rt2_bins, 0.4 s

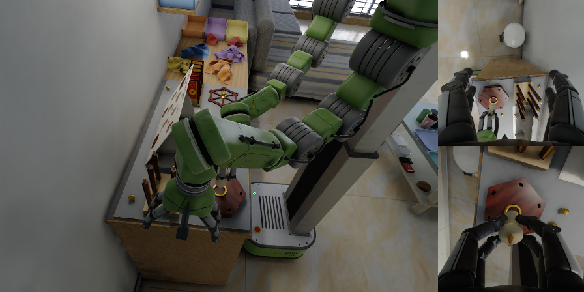R 422 241 962, 5 6 -100, 25 -97 -4, 11, tips 20 -12 145, 18 15 145, -18 17 146, -18 -16 146. L 519 515 1148, 13 5 -99, 99 -8 13, 126, tips 18 74 147, 18 -74 147, -18 -74 147, -18 74 147. Base. Camera 475 736 1645, -4 -68 -74, -100 -3 8

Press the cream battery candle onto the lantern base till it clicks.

0 128 128 114 127 130 128 255 128 128 128 128 128 128 128 128 128 128 128 128 128 128 128 128 128 128 0 128 128 128 128 128 128 128 128 128 128 128 128 128 128 128
